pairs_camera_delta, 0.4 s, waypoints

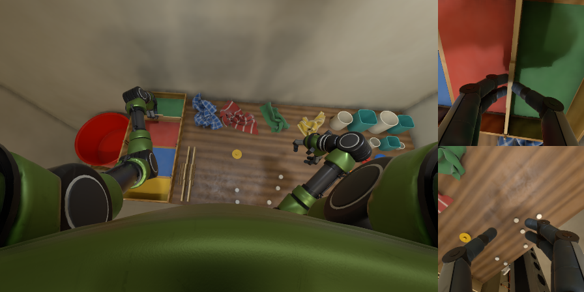R 361 37 764, 0 36 93, 71 66 -25, 45, tips 0 -32 146, 12 30 147, -12 30 147. L -360 -179 998, 0 43 90, 7 -90 43, 1, tips 0 8 143, 12 -10 146, -12 -10 146. Base. Head 0 69. Camera 941, 0 -36 -93

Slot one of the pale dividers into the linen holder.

R: position x=+0 y=+0 z=+0 rotation rx=+0.1 ry=+0.0 rz=+0.0 grip=+1 thumb thumb_x=+0 thumb_y=+0 thumb_z=+0 index index_x=+0 index_y=+0 index_z=+0 middle middle_x=+0 middle_y=+0 middle_z=+0 | L: position x=+0 y=-1 z=-6 rotation rx=+0.0 ry=+0.1 rz=+0.0 grip=-1 thumb thumb_x=+0 thumb_y=-21 thumb_z=-12 index index_x=+0 index_y=+19 index_z=-9 middle middle_x=+0 middle_y=+19 middle_z=-9 | base forward=+0 left=+0 turn_left=+0.0 | head pan=+0.0 tilt=-0.1
